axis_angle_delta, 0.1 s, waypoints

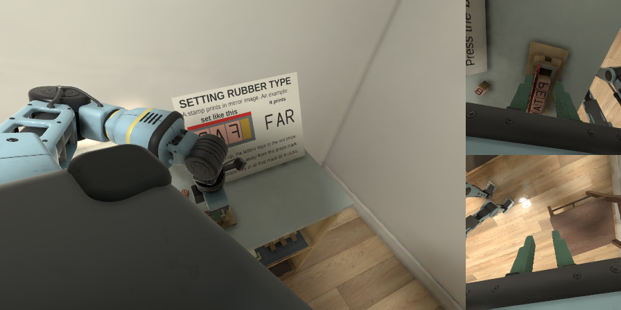R 379 -352 1031, 0 0 -100, 81 -58 0, 29. L 323 284 863, 0 0 -100, -43 -90 0, 34. Base. Head 42 46. Camera 143 54 1374, 52 46 -72, 67 -74 0

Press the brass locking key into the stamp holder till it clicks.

right position: 0.0 0.0 0.1; rotation: 0.18 -0.91 0.36 0.1; gripper: 2.9
left position: -0.2 3.8 4.8; rotation: 0.04 0.06 -1.00 0.5; gripper: 3.8
base: 0.0 0.0 0.0
head: -0.2 0.0
